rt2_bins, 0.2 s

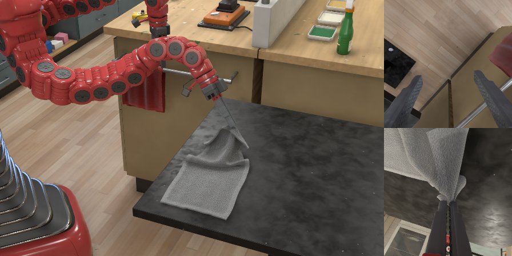R 663 -580 859, 32 -52 -79, 65 73 -22, 4. L 592 -106 891, 0 0 -100, 0 100 0, 80. Camera -1 -1878 1702, 33 80 -51, 93 -38 0

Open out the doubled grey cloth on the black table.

0 144 145 111 106 147 127 238 128 128 128 128 128 128 0
